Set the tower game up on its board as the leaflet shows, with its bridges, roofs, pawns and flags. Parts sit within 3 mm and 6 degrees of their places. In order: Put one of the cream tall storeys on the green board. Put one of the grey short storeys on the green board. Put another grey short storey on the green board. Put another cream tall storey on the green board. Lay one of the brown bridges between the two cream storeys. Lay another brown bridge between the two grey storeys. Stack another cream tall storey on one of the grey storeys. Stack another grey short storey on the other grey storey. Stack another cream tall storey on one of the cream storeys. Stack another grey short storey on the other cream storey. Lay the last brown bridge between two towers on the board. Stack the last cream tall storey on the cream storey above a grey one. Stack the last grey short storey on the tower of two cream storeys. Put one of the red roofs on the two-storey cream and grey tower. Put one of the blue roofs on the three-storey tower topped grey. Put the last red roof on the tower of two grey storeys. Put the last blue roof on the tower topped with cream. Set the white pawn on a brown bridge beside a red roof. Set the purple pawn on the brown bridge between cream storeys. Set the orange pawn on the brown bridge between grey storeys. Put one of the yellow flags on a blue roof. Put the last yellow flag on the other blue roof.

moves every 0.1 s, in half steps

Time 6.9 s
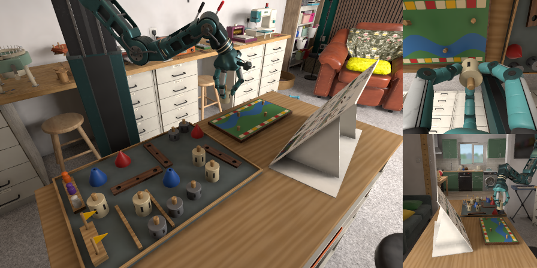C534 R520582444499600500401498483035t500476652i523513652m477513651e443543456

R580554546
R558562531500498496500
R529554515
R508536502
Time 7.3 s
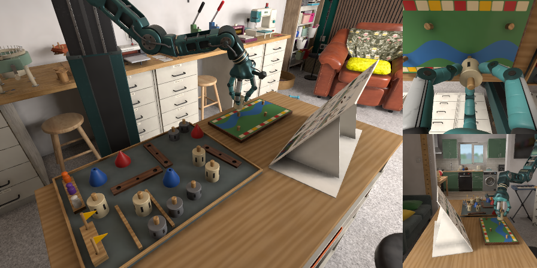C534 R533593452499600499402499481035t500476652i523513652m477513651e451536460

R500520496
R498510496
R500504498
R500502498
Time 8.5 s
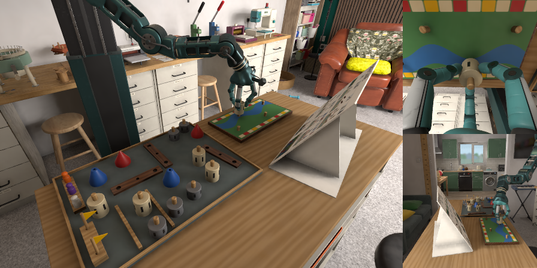C534 R534598451500600500402500481035t500476652i523513652m477513652e452536459

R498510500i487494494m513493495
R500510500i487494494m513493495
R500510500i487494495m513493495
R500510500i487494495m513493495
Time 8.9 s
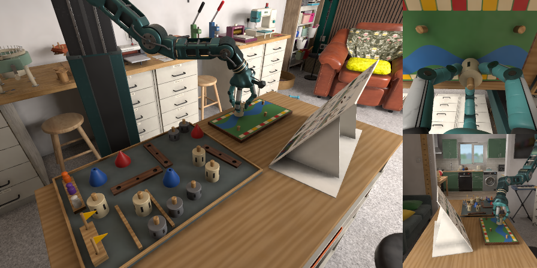C534 R534600451500600500402500481035t500476652i523513652m477513652e452536459

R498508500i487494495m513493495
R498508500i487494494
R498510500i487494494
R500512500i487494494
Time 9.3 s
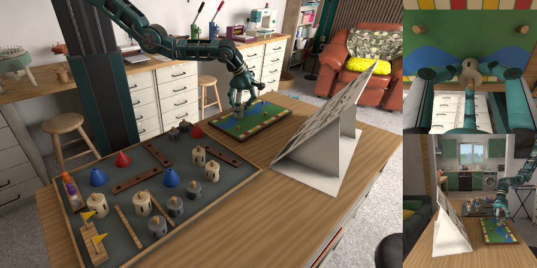C534 R534602451500600500402500481035t500476652i523513651m477513652e452536459

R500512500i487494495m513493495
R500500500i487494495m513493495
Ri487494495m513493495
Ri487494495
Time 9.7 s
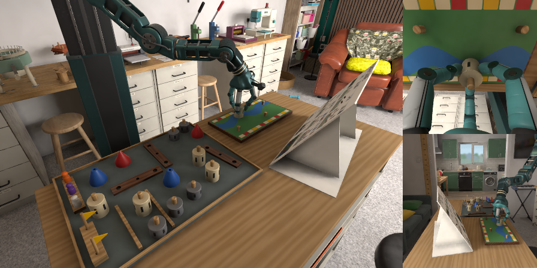C534 R534602451500600500402500481035t500476652i523513651m477513652e452535459

Ri486494495
R498500500i486494495
Ri486494494
Rt500506498i491496497m509496497
Rt500501499i498499499m502499499
Rt500499500i501500500m499500500
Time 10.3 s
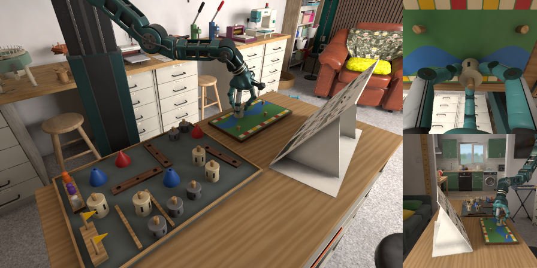C534 R534602451500600500402500481036t500475652i523514652m476514652e452535459

Rt500498500i501501500m499501500
Rt500498500i502501500m498501500
Rt500498500i502501500m498501500
Rt500493500i505503500m495503500
Ri504502500m496502500
Ri502501500m498501500
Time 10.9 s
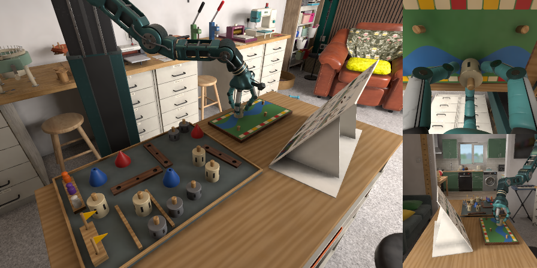C534 R534602451500600500402500481048t500469652i528516652m472516652e452535459

hold
R500496500
R500484500
R498464500
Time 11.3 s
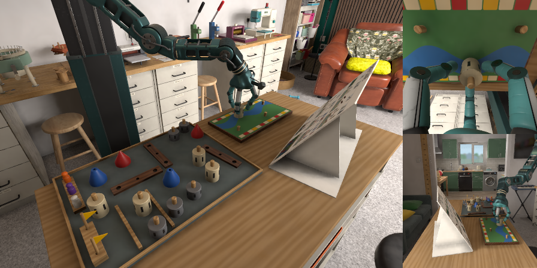C534 R534601451500600500402500481050t500467652i528516652m471516652e452536459

R494434498
R486410493500498498500
R465398480502496496500i501500500
R442400467502492494500
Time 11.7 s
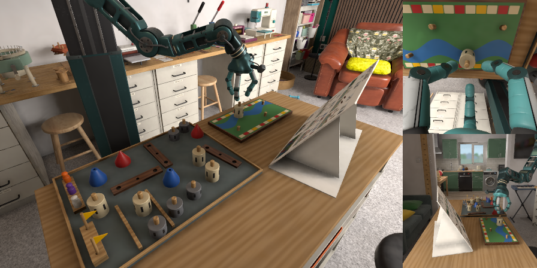C534 R530583450502600501402502480049t500467652i528516652m471516652e448539458

R420410454504490492500
R405428444504490490500
R397446439503488488500
R391458437503488488500
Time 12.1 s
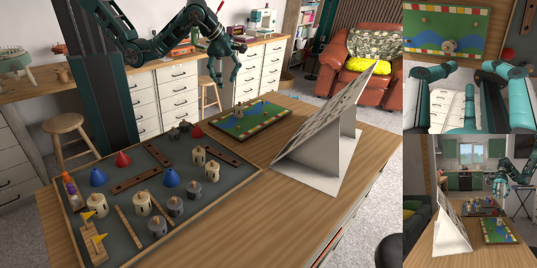C534 R512567439512599503404512473050t500467652i529517652m472516652e436547452

R387468435505486488500
R387474433505486488500
R387482433506486490500
R391488437506488490500
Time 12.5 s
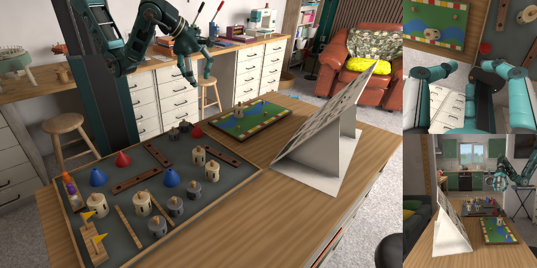C534 R488561425521597508409523464050t500467652i529517652m472516652e421553445

R401492443506488490500
R418494452506490492500
R444496467504492494500
R471498481
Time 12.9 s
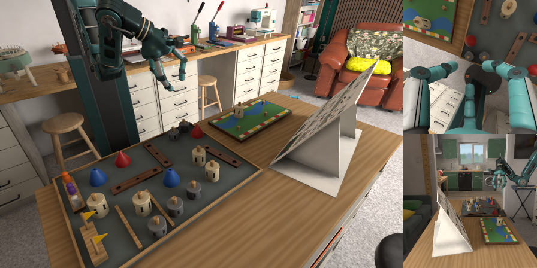C534 R471559415528595512414531459050t500467652i529517652m472516652e411555440

R488500493502498500500
R494500496
hold
hold
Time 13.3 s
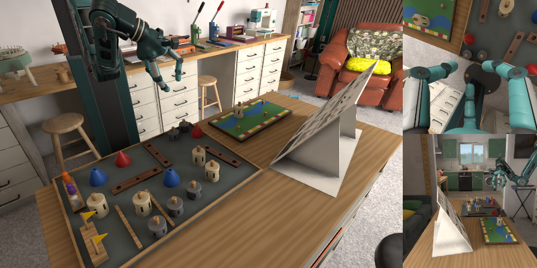C534 R469559414528595514415531458050t500467652i529517652m472516652e410555439

hold
R500506500
R500516500e500516500
R500530500e500532498
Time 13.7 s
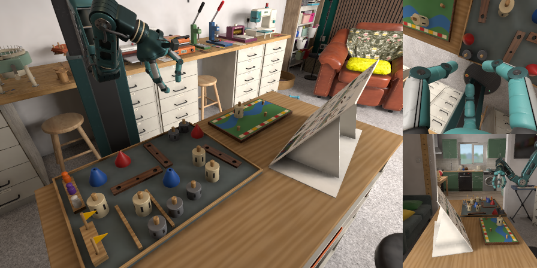C534 R469561414528595514414531458050t500467652i529517652m472516652e410556439

R500540500e500542500
R500550500e496544504
R500552500e496544504
R500544500e500542502
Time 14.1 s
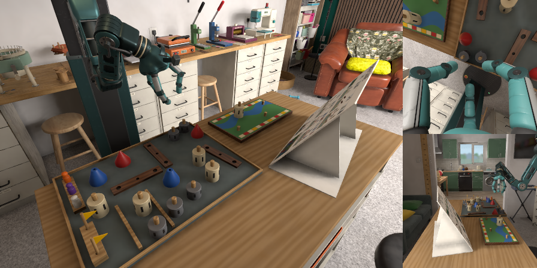C534 R469571414528595514414531458050t500467652i529517652m472516652e410565440

R500540500e500540500
R500540500e500540500
R500540500e500540500
R500538500e500540498
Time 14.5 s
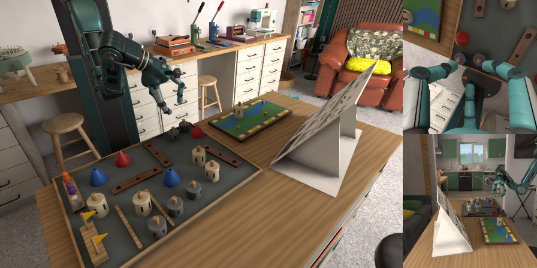C534 R469580414528595514414531458050t500467652i529517652m472516652e410574440

R500540500e500542500
R500540500e500542498
R500542500e500542498
R500538500e502542498
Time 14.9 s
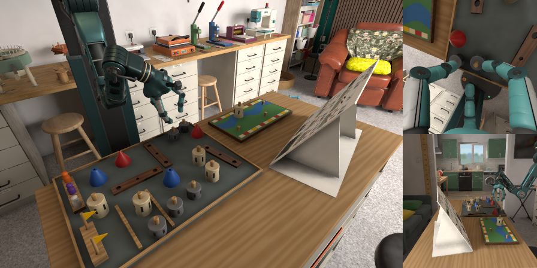C534 R469589414528595514414531458050t500467652i529517652m472516652e410583440

R500530500e504538494
R500518500e504526494
hold
hold
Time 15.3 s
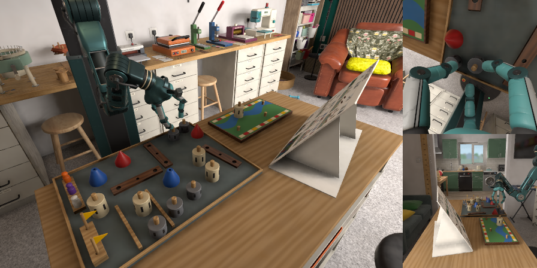C534 R469593414528595514414531458050t500467652i529517652m472516652e411589439

hold
hold
hold
R500512498
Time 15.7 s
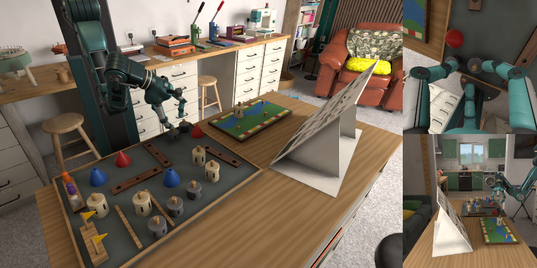C534 R469593414528595514414531458050t500467652i529517652m472516652e410588439

R500524498
R500540500
R500554500
R500554500
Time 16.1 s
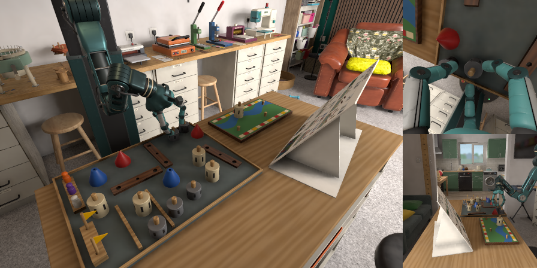C534 R469601414528595514414531458050t500467652i529517652m472516652e408590443

R500542500t500502500i498499500m502499500
R500528500t500504500i496498500m504498500
R500518500t500504500
R500510500t500504500i497498500m504498500
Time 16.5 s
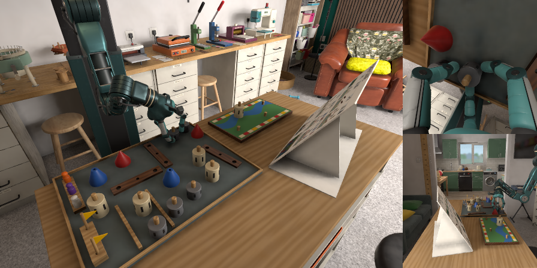C534 R469608414528595514414531458044t500470652i526515652m474515652e406592446

Rt500504500i497498500m504498500
Rt500504500i497498500
Rt500505500i497498500m504498500
Rt500502499i498499499m502499499
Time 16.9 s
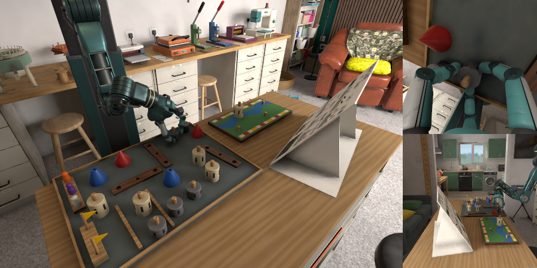C534 R469609414528595514414531458038t500474653i524514652m477513653e406592446

Rt500505498i493496497m507496497
R500498500t500509496i488493495m512493494
R498488500t500511496i487492494m514492494
R500472500t500510496
